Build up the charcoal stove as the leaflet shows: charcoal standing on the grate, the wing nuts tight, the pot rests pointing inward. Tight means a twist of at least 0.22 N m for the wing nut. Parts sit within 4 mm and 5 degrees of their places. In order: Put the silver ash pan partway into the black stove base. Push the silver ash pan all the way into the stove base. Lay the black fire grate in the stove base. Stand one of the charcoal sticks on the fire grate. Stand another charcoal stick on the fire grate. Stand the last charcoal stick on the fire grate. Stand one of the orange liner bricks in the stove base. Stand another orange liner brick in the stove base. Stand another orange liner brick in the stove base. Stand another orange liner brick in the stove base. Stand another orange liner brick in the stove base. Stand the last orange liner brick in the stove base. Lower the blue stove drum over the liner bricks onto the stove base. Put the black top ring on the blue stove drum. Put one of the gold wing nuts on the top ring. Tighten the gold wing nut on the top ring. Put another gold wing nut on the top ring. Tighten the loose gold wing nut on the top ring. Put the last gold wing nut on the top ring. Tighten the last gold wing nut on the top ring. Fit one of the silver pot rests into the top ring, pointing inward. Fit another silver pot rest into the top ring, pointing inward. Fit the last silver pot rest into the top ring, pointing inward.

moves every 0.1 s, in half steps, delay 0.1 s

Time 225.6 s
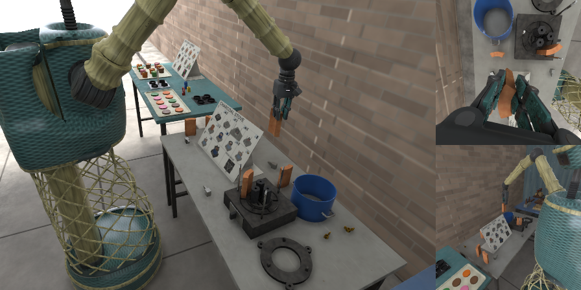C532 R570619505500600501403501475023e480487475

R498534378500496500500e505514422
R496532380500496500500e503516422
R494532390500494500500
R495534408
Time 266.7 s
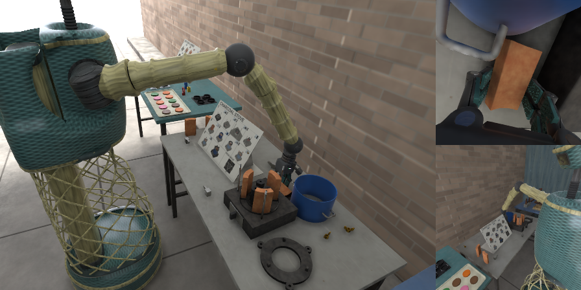C532 R582711505485598492414483452068e520558493

hold
R500498500500500500493
R500498500500500500504
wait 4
R498498504
R496498510
R492498516
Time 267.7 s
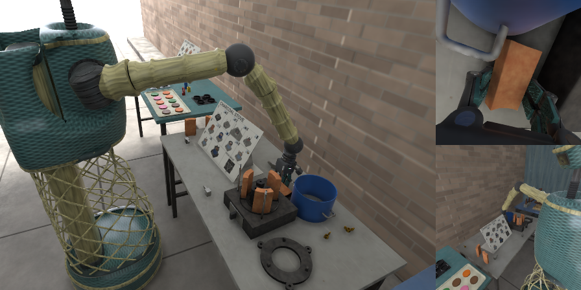C532 R582711505484598492414482452068e520558493

R492496520500498498500
R496498526500492498500
R498498530500490500500
R500498532500488500500
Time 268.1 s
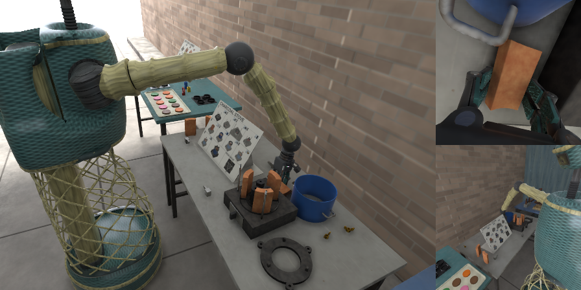C532 R580711510485599492416483449068e519558497

R502498530500488500500e500506516
R504498520500490500500e498502506
R504498510500492500500e500502500
R504498504
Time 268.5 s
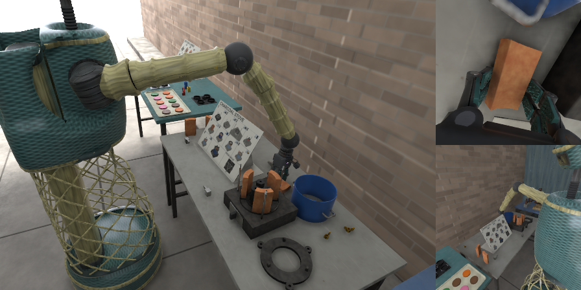C532 R581711515486598490420483443068e519559499

R502498502500498498500
R502498502500498498500
R500498500
hold
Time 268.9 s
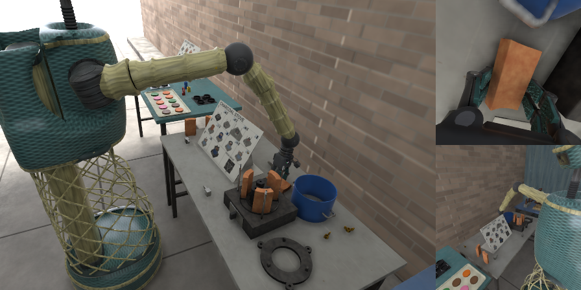C532 R582711515486599490421483441068e519559499

hold
R498498500500500500518
hold
hold
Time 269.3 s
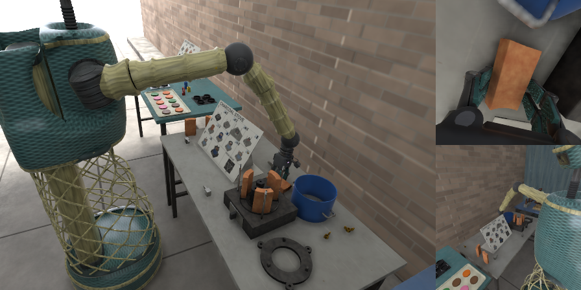C532 R582711515486599490421483441078e519559499

R500498500
hold
hold
R498500502504500494500
R498502502508500490500
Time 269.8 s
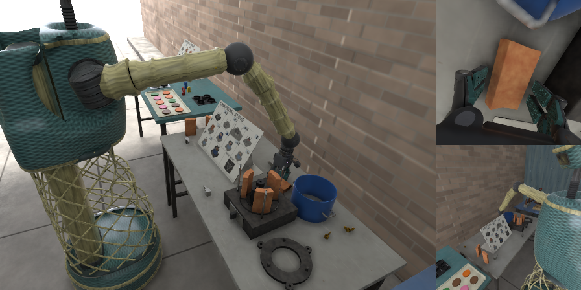C532 R582711515487599490421484441086e519558499

R498504500508500488500
R498506500508500488500
R498506502508500490500
R498506502506500492500
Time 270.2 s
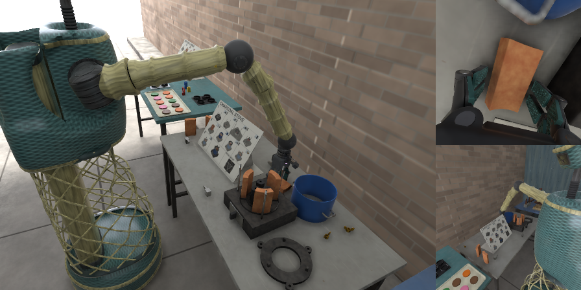C532 R581712515494600496420493440086e519556496

R498504500504500494500
R498502500504500496500
hold
R500500500
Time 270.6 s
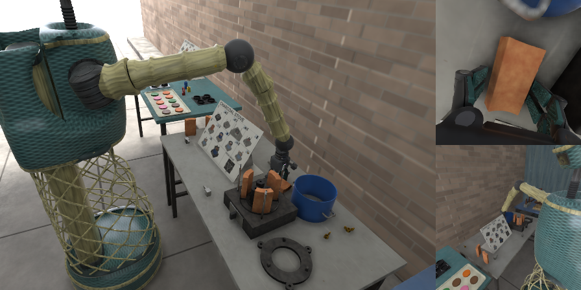C532 R581713516499600500420499440086e519555494

R500500500500500500474
hold
hold
hold
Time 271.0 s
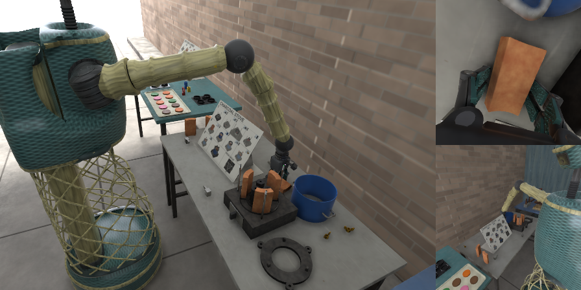C532 R581713516499600500420500440072e519555494

hold
hold
R498496500
R500492500
R500482500
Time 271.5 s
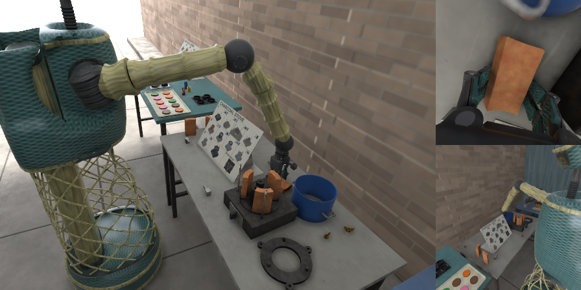C532 R581713515499600500420499440073e519555493

R500474500
R498472500
R498472502
R498480502498500500500
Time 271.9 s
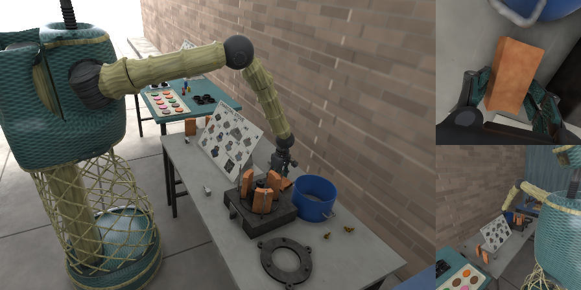C532 R581708515499600500420500440073e518550493

R500488500
hold
hold
hold
R498484502
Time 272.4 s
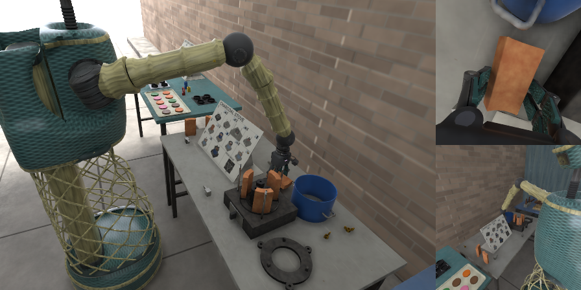C532 R581707515499600500420499440073e518549493

R498468502
R498448502
R498436500e486454486
R500420500
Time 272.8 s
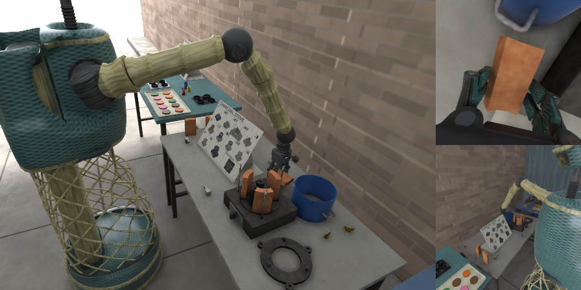C532 R581701515499600500420499440073e516544493

R498406500
R498394500
R496388502
R490390498502494502500
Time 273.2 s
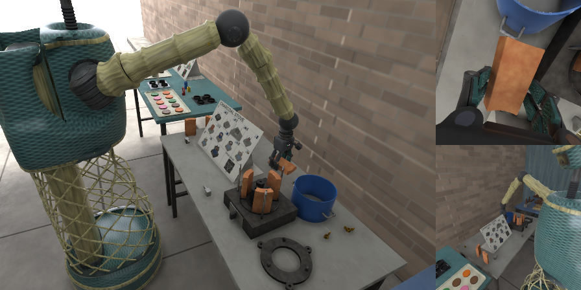C532 R581682515499600500420499440073e511530490

R482398492506486506500e467436444
R474412486508476508500e473452420
R464426479510468512500e477464410
R460434479512464514500e479474412
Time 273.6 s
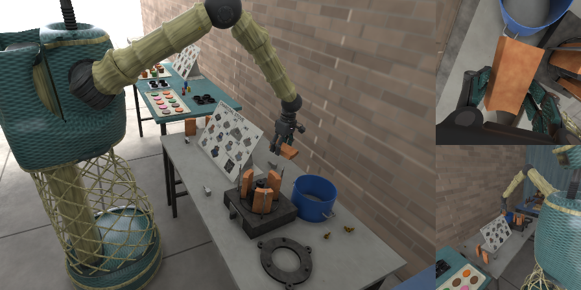C532 R577658513495600504429499430073e502513474

R456442483512462516500
R454458483512460518500
R452476483510458520500
R450490481508456520500
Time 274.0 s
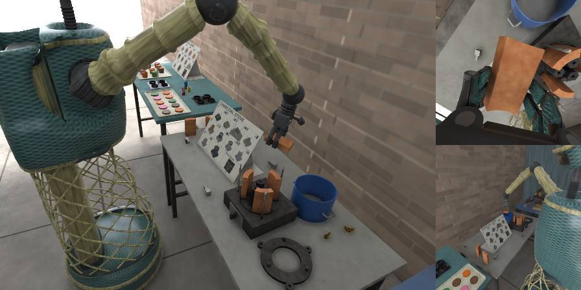C532 R568648509483598509449500414073e499511461

R450496483508456520500
R448498487506458522500
R448498487504456524500e510526480
R450500489502456524500
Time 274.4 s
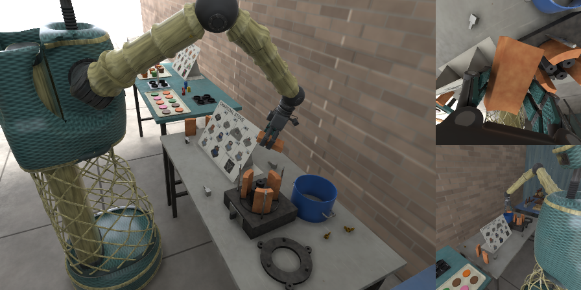C532 R558647505466594506479499402073e500515452

R450502491500456524500
R450500495498456522500
R450496495498456522500
R450496497496456522500
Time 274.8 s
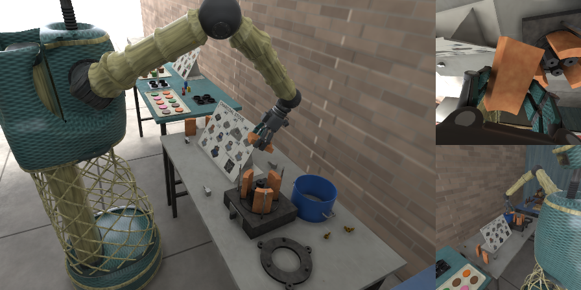C532 R547648503451587493513499401073e502518453

R452498497492454522500e513508538
R454498501490456522500
R454500501490456522500
R454498503488456520500
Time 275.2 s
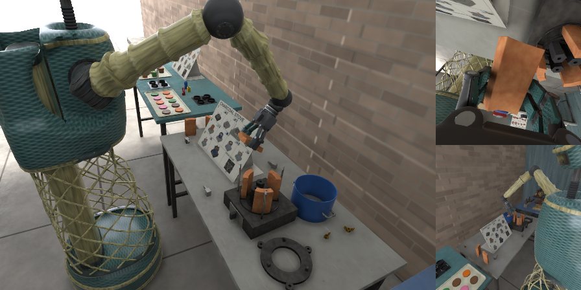C532 R537647502444577471545499411073e504520461

R454498505486456518500
R454498507484456516500
R454498509484456516500e501498568
R456498509482456514500e499498570
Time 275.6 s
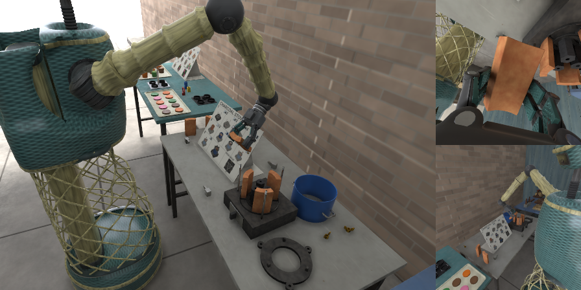C532 R526647503449564442575499433073e505518478

R456498509482456514500
R456498513480456512500
R456498517480456510500
R458500519480458508500e487500588
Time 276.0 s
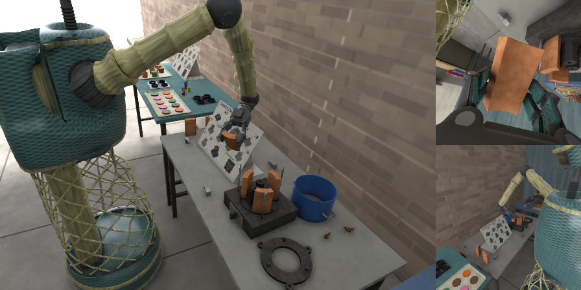C532 R518647505464552422591499458073e504518491

R458506519480458506500e487508590
R460518519478458504500e487518600
R462530521478460502500e489534606
R464546523480462500500
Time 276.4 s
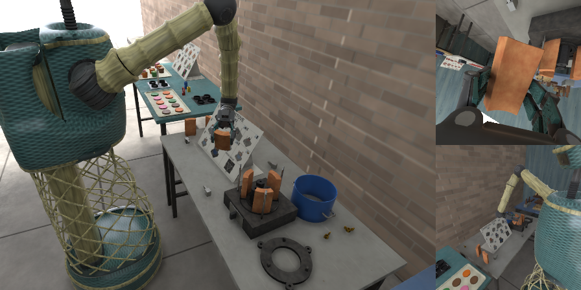C532 R509649509490537408599499489073e501519512

R468558524484464500500
R468566522484466500500e489574604
R470568522484468498500e487584600
R470568524484468496500e479588602
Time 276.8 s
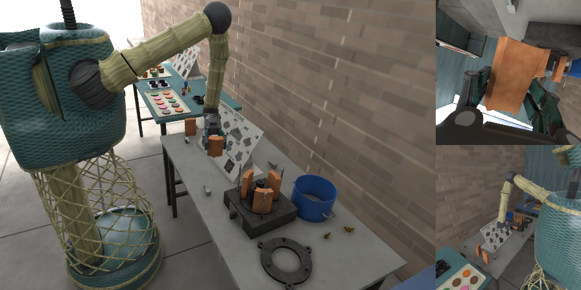C532 R501662513517523404598500517073e499533536

R470566526484466494500e473590598
R470564526486466494500
R470562526486468494500
R474556524488472494500
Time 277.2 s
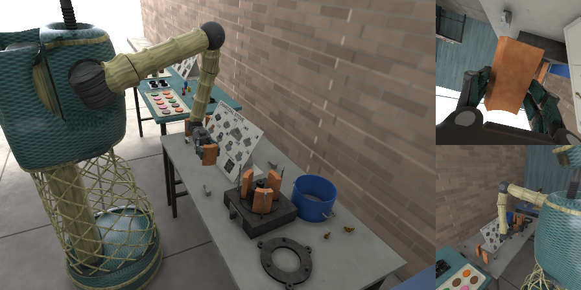C532 R495677519541510410591499541073e493553558

R478548520490476496500e467576554
R484540516494482496500e480560534
R488534512494486496500e498552512
R492524508496492498500e512544492
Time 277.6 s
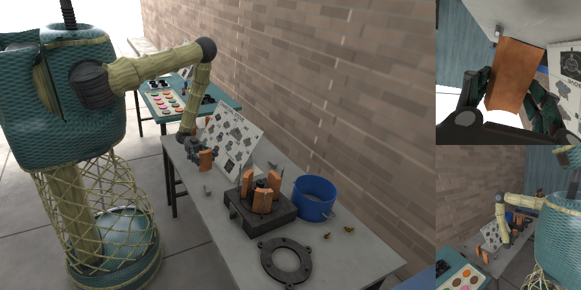C532 R490689524558501419581499558073e486573571

R494516502498494498500e514530488
R498508500e510516490
R498504500e504508496
hold
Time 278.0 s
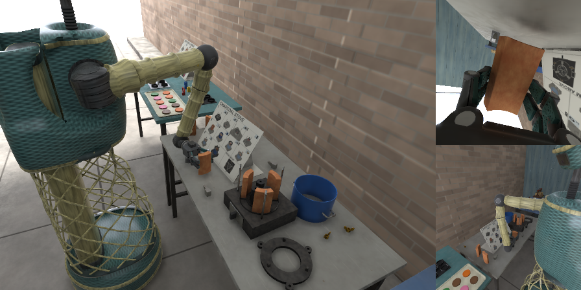C532 R489692524562499421579499562073e488577569

hold
hold
hold
R500510500502502502500
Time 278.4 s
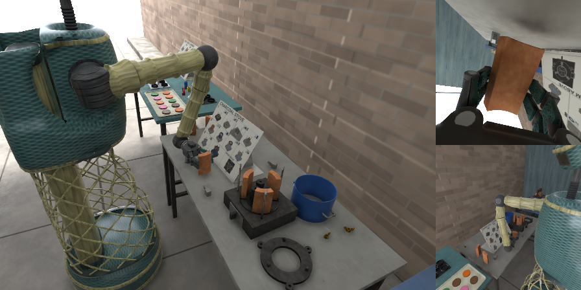C532 R489693524561499421579499561073e488578569

R502520500504502506500
R502520500
R500514502
R498510502
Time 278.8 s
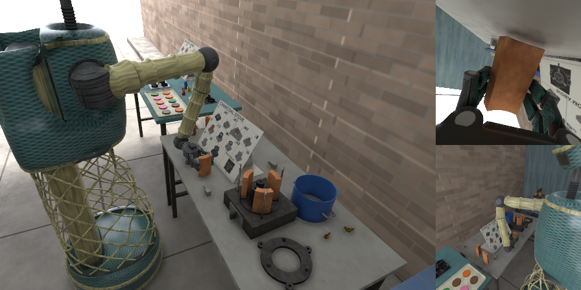C532 R490697525561502421580500561073e489580569

R498508500
hold
R500500500
hold
hold
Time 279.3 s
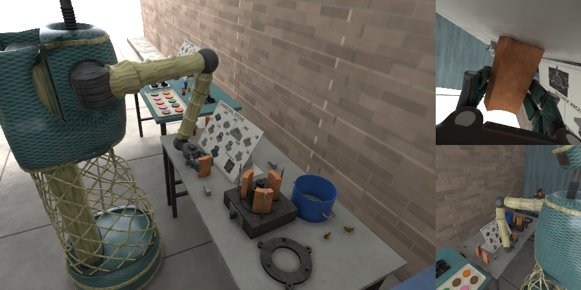C532 R489698525561502421579500561073e488581569

R500500500502500500515
hold
hold
hold
hold
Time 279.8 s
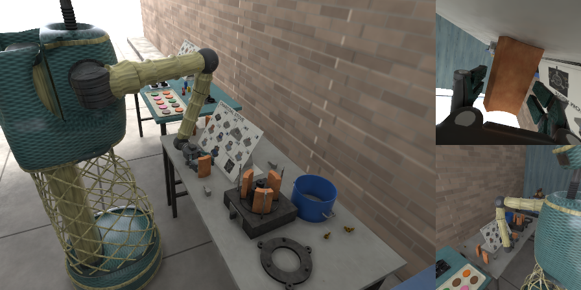C532 R489698524561503421579500561088e488581569

hold
hold
hold
hold
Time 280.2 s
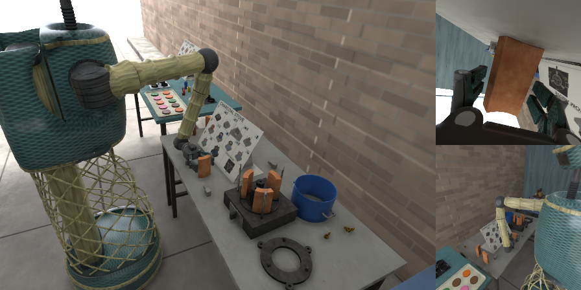C532 R489698525561503421579500561088e488581569

hold
hold
R476496532e488504512
R457488557e476498526
R465472544e478480522
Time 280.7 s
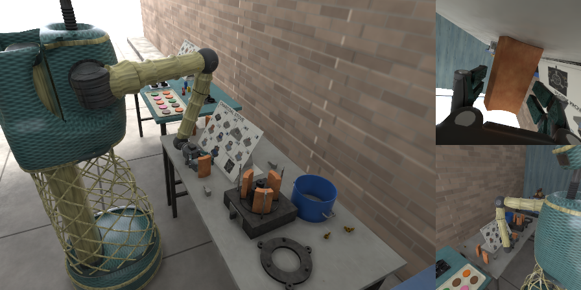C532 R488698527561503421579500561088e488581570

R488456514e494458504
R498438496502504502500e506438486
R504416496506508504464e512408472
R504420496518524510500e537386435
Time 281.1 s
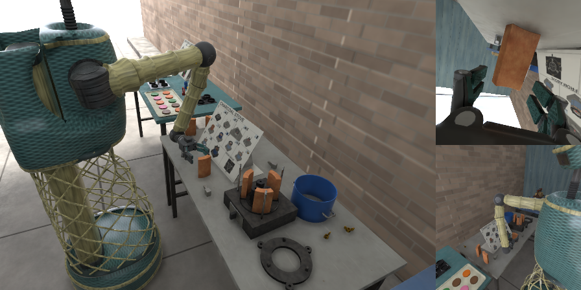C532 R483686532559505420580500560088e486566569

R502434492530542518500e555376397
R506458488542556521500e535368400
R506482486550560519500e503370426
R502490492554562513500e485374438
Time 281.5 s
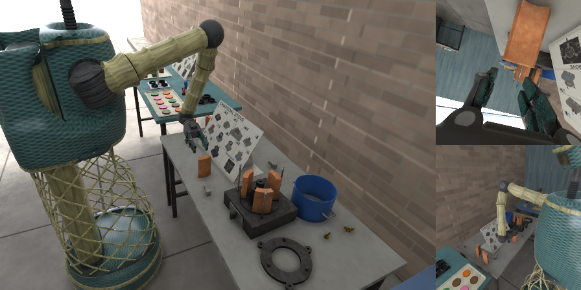C532 R484675530535528411593500536052e493545554

R502492494556564507500e487386428
R506494492556562501500e512406388
R510494490556562495500e526422364
R508494490554562489500e514426370
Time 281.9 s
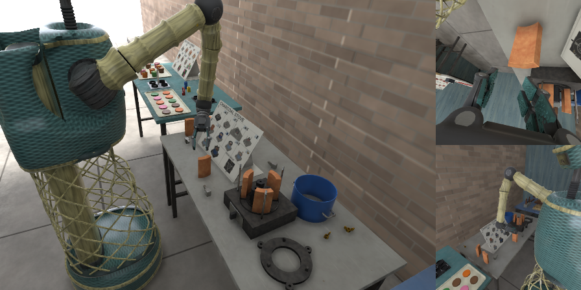C532 R485673528490567427599499486052e494517530

R508492494554562481500
R506492494550562475500
R508492492546562471500
R510494492542558469500
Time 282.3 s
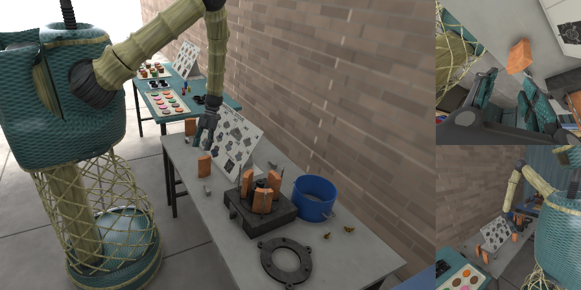C532 R487671527478591466582499443052e493503505

R510494494534550468500
R508494496526542470500
R506500496518534474500
R504506496510524482500
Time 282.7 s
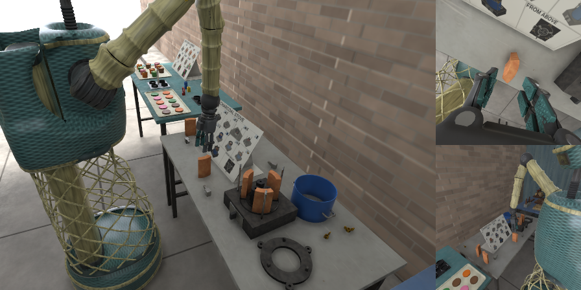C532 R488670525491599493559500419052e485495506

R504508498506514490500
R502506498504506494500
R500504500
hold
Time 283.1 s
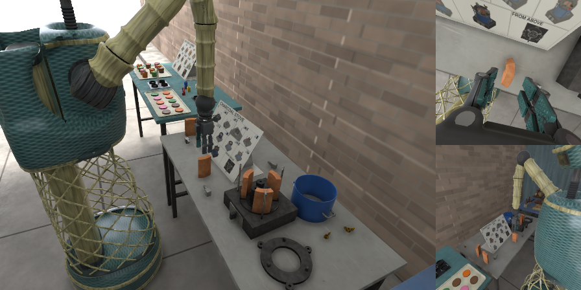C532 R489672525499600500548500412052e480494517

hold
hold
hold
R500514500
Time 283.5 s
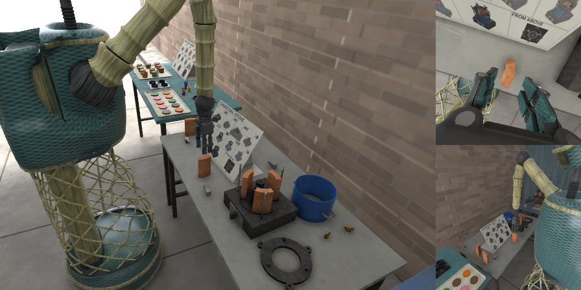C532 R489672525500600500548500412052e480494519

R502530500500496500500
R502546500
R502554500500498500500
R500550498
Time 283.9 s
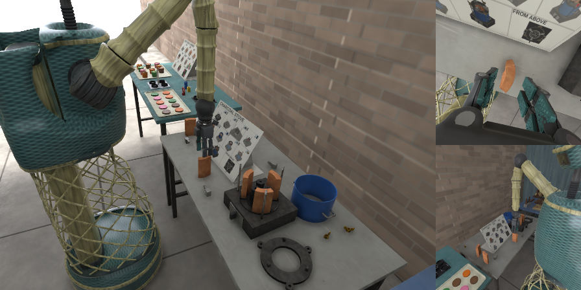C532 R490680525499600500550500413052e484503527

R498542498
R498530500
R498520502
R500510502
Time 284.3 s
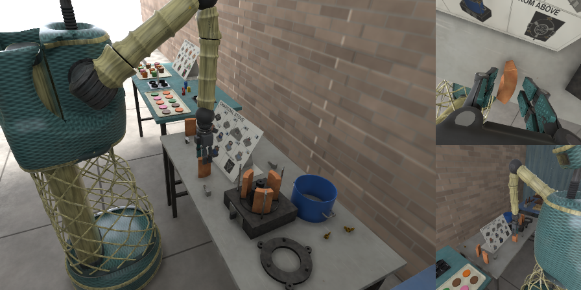C532 R489688525500600500550500413052e487511534

hold
hold
R500498500500500500463
hold
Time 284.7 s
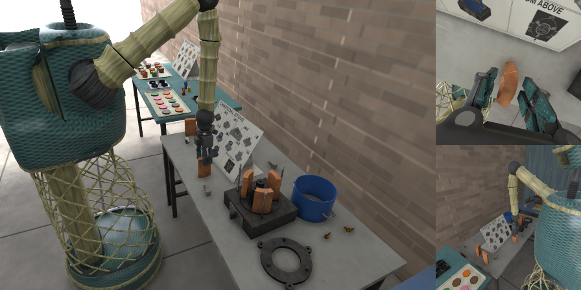C532 R490689525500600500550500413052e487511534

R498500500
hold
hold
hold
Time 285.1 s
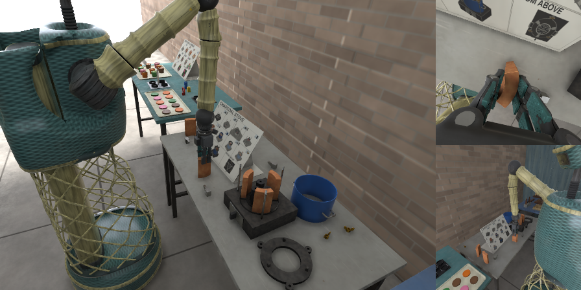C532 R489689525500600500550500413027e487511534

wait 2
R504482498500496500500
R508462494500490500500
R520448484500474500500
R534440474500458500500
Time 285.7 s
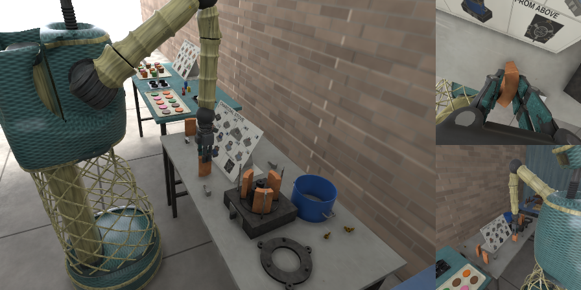C532 R490685524500600500553500415027e486507530

R548438467500444500500
R555440461500436500500e506456342
R559438459500430500500e500466338
R561436459500430500500e492474344
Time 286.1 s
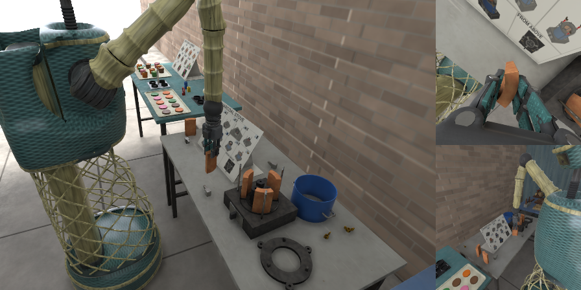C532 R501671516499600499586500449027e487494492

R561438461500430498500e484480360
R561440461500430498500e480492362
R561438457500428500500e480506348
R561438457500430500500e480520342
